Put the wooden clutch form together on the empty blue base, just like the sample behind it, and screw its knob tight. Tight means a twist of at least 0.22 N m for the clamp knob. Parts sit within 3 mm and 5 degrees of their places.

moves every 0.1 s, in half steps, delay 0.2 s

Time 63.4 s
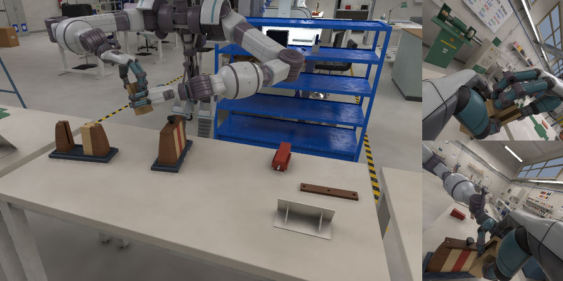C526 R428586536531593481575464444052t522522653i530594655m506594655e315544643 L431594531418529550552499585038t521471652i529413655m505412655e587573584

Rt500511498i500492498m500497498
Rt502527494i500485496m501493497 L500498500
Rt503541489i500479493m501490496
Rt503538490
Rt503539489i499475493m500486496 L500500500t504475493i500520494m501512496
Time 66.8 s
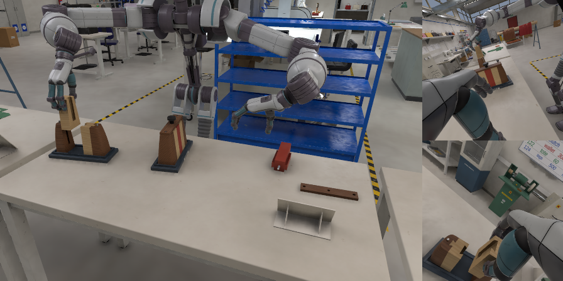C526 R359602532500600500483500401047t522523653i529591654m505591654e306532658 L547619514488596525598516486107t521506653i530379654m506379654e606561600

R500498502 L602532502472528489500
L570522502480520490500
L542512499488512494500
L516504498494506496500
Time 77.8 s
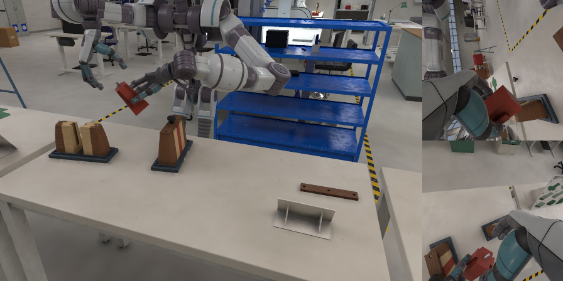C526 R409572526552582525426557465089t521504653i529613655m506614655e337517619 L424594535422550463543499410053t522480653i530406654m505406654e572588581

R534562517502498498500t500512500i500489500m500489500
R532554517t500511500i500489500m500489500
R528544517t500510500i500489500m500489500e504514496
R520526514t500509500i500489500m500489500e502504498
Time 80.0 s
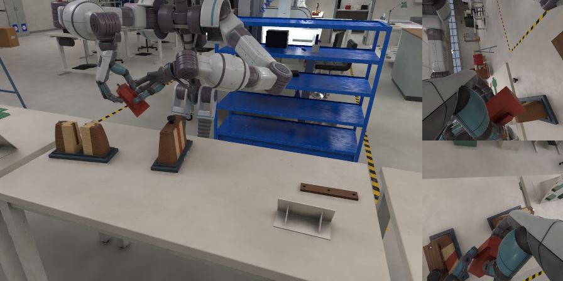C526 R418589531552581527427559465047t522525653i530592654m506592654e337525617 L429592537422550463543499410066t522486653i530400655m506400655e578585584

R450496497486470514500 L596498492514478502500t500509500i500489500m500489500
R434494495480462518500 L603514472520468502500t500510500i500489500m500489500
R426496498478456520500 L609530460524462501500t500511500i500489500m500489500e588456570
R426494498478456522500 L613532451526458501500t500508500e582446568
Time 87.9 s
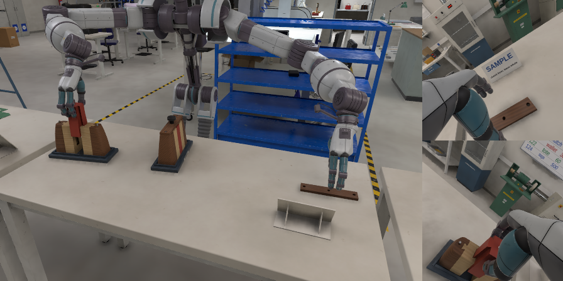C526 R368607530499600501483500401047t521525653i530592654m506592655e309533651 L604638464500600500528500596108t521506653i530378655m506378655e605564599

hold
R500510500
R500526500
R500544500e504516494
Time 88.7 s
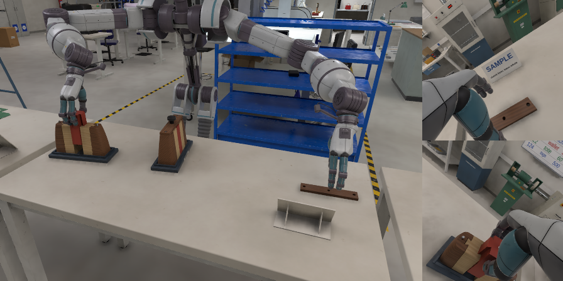C526 R368619530499600501483501401047t521525653i530592654m506592655e310537650 L604638464500600501528499596108t521506653i530378655m506378655e605564599

R500532502
R500522502
R500518502
R500510500
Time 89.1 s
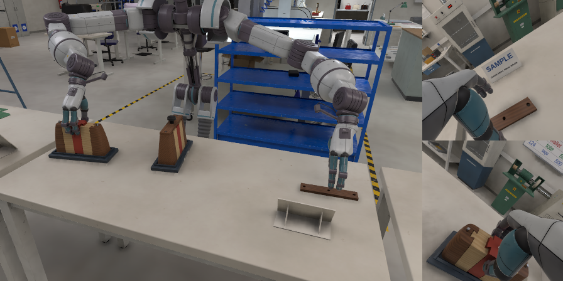C526 R368627530499600501483501401047t522525653i530592654m506592655e310542649 L604637464500600500528500596108t521506653i530378655m506378655e605564599

hold
hold
hold
hold
Lt500501500i499498500m500508499
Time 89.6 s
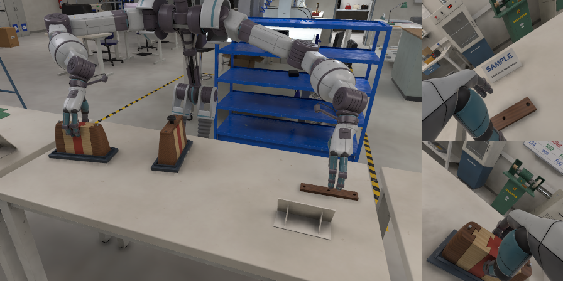C526 R368628530499600501483501401047t521524653i530591654m506592655e310542649 L604638464500600500528500596108t521506653i530378655m506378655e605564599

Lt500503500i496496500m500534491
Lt500506499i493494499m502560466
Lt500506499i493495498m503556446
Lm505532451
Lm502509477
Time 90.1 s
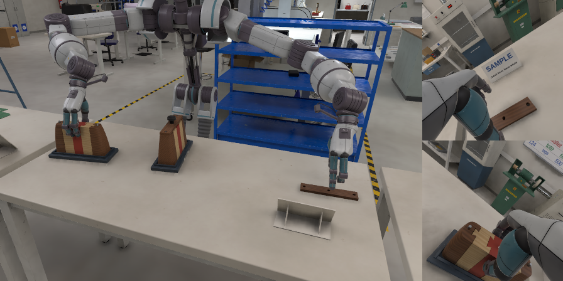C526 R368628530499600501483501401047t521524653i530591654m506592655e310542649 L604638464500600500528500596087t521512652i524373654m507437622e605564599

Lm500503491
Lm500500496
hold
hold
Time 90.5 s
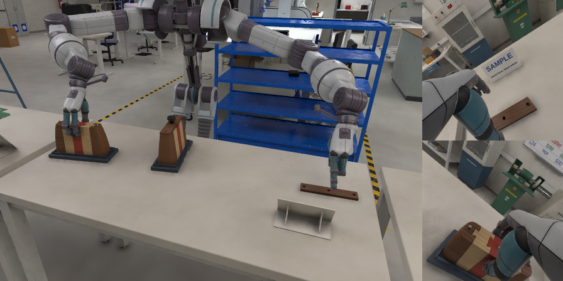C526 R368628530499600501483501401047t521524653i530591654m506592655e310542649 L604638464500600500528500596084t521513652i522373654m509446595e605564599

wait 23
Rt503535490i499476494 Lt500496501i499501500
Rt501518497i499488498m500493499 L500506500t500492501i499504501
R500498500t500499500i501500500m500499500 L502512500t500490501i500507501
Ri501500500m500501500 L502522500t500489501i500507500
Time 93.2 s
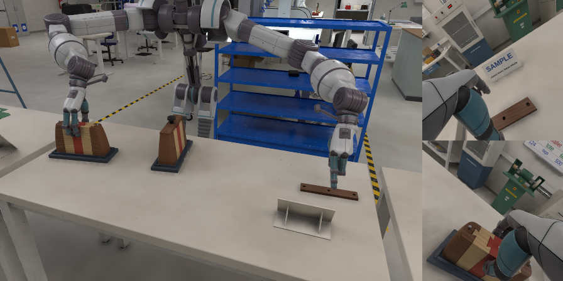C526 R368628530499600501483501401047t521524653i530592654m506592655e310542649 L604638464500600500528500596078t521510653i521377655m509445593e605564599

R500494500i500501500 L502526500t500489500i500508499
R500478502t500500499m500501500 L502530502t500489500i500505498
R500458502t500499500i500501500m500501500e496474504 L502530502t500490500i500505499
R502428500t500495500i500505500m500505500e496460504 L500530504500502500500t500491498i500506500
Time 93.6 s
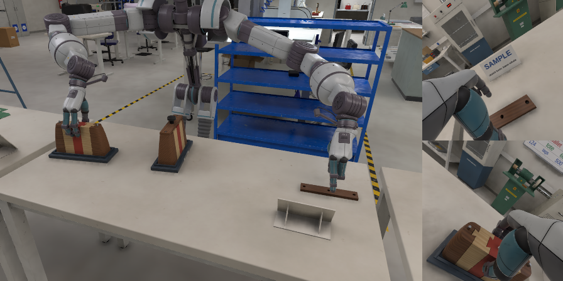C526 R368626530499600501483501401051t521522653i530594655m506594655e310542650 L605643464500600500528500596059t522495653i521388655m509445593e603567598

R504412500t500492500i500508500m500508499e496456506 L500530504t501490491i500509496
R502418498t500491500i500511500m500510499e496462506 L502530502t502490486i501511491
R500444500t500490500i500511500m500510499e498472504 L502530500t502491484i502510486
R498474500t500490500i500511500m500510500 L500528500i501504492
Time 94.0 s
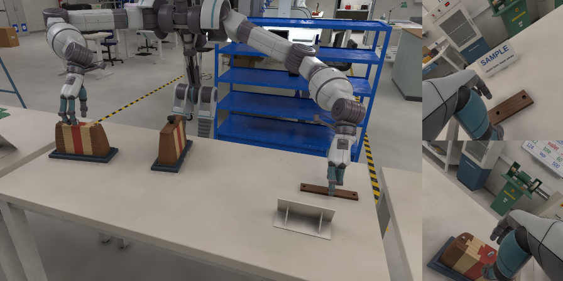C526 R368610530499600500483500401066t521515653i530601655m506601654e309534651 L605649465500600500529500596040t523482646i522399651m509445593e602569598

Rt500489500i500511500m500510500 L498522498i501503492
Rt500489500i500511500m500511500 L500516500t499500499i501502495
Rt500489500i500511500m500511500 L500510500t500500499
Rt500491500i500508500m500508500
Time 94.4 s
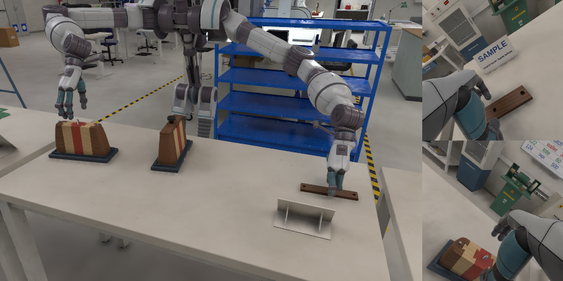C526 R368607530499600501483501401089t521504653i530614655m506613654e309532651 L605653465500600501529500596032t524477635i524405640m509445593e600571597

Ri500503500 L500500500
R500500500
hold
hold
hold
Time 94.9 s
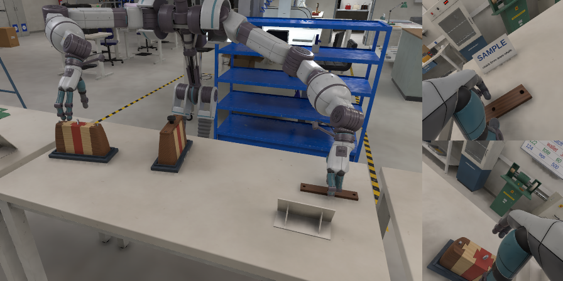C526 R368607530499600501483501401109t521493653i530623655m506622654e309532651 L605654465500600500529500596031t524477635i524406637m509445593e600572597

R500502500
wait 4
L500504500
L502506500
L502508500
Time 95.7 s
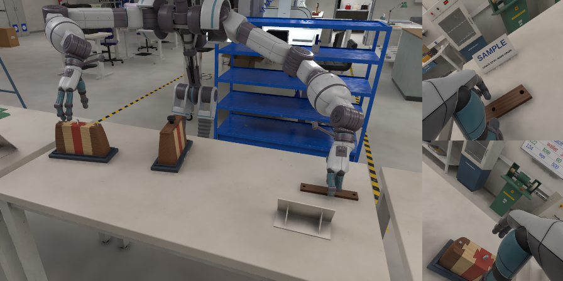C526 R368607530499600501483501401109t521493653i530623655m506622654e309532651 L605654465500600500529500596031t524477635i524406637m509445593e600572596

L502508498
L500510500
L498510500
L498510500
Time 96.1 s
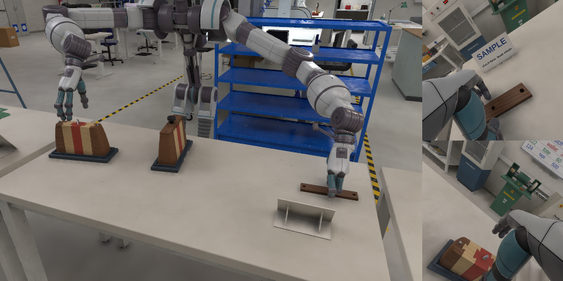C526 R368607530499600501483501401109t521493653i530623655m506622654e309532651 L605656464500600500529500596031t524477635i524406637m509445593e599573596

L498510500
L500510500
L500500500
hold
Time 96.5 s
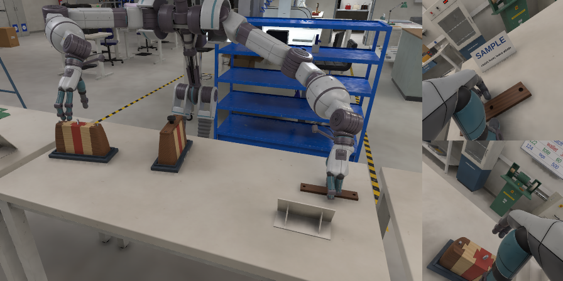C526 R368607530500600501483501401109t521493653i530623655m506622654e309532651 L605657464500600500529500596031t524477635i524407636m509445593e598574596

hold
hold
hold
hold
Li500500499
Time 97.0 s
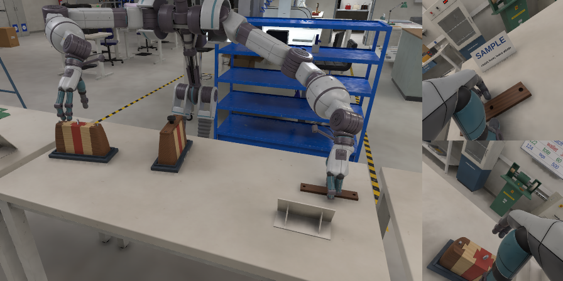C526 R368607530499600501483501401109t521493653i530623655m506622654e309532651 L605657464500600500529500596031t524477635i524407637m509445593e598574596

Lt500497498i500504498
Lt500496498i500505498
Lt500496499
Lt500497500i500504500
Lt500496500i500505500
hold
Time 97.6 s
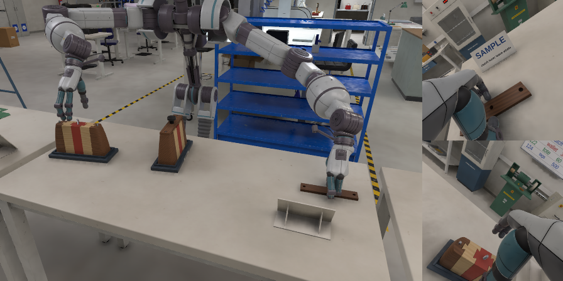C526 R368607530499600501483501401109t521493653i530623655m506622654e309532651 L605657464500600500529500596025t524473633i525411635m509445593e598574596

Lt501497500i501505500
Lt500500499i500502499m500500499
L500502500t501496499i501505498m500500496
L500504500t501492497i502509496
L500504500t501491498m500501496
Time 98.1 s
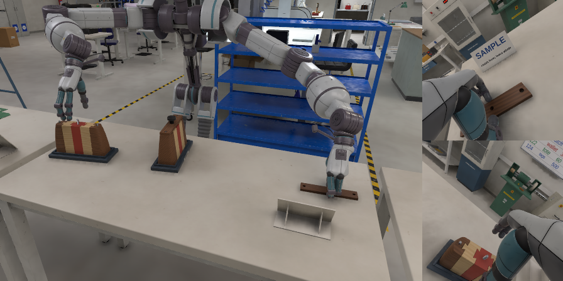C526 R368607530499600501483501401109t521493653i530623655m506622654e309532651 L605657464500600500529500596021t524471633i525415635m509445592e598574596

Lt501490497i502510496m500500496
Lm500500496
Lm500500496
Lm500500496
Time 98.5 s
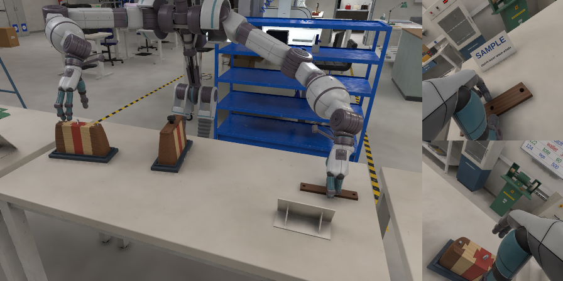C526 R368607530500600501483501401109t521493653i530623655m506622654e309532651 L605657464500600501529500596019t524470633i526415635m509445587e598574596

hold
Lm500500496
hold
Lm500499497
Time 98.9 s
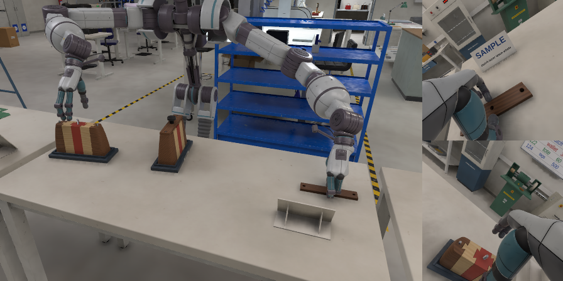C526 R368607530500600501483501401109t521493653i530623655m506622654e309532651 L605657464500600501529499596019t524470633i526415635m509445582e598574596

R498500504500496500500 L500502500
R494500512500488500500 L500498500
R489500526500474500500 L500486500
R481502540500460500500 L500470498
